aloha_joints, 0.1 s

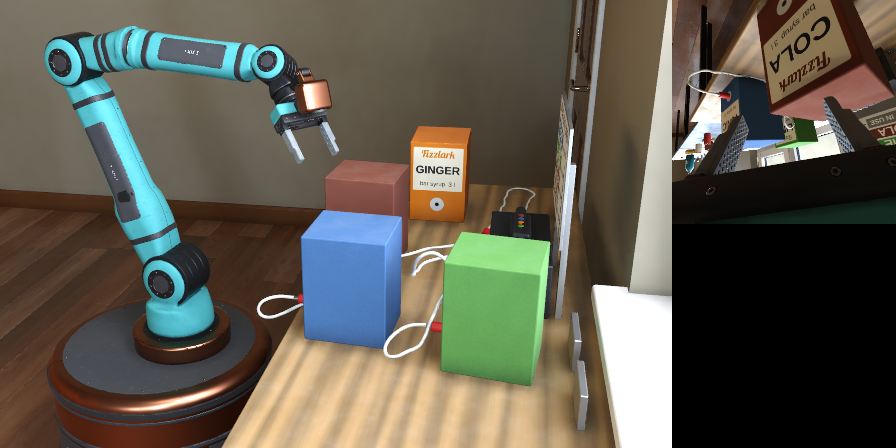R joints 24 -27 121 -28 51 43, 436 -257 233, 39 -57 -73, 83 56 0, 80. Base. Camera 431 -1886 717, 2 93 -37, 100 -3 -2
[0.425, -0.478, 2.117, -0.481, 0.883, 0.745, 0.73, 0.000, 0.000, 0.000]

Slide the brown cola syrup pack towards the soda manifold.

[0.357, -0.387, 2.026, -0.580, 1.171, 1.131, 0.73, 0.000, 0.000, 0.000]
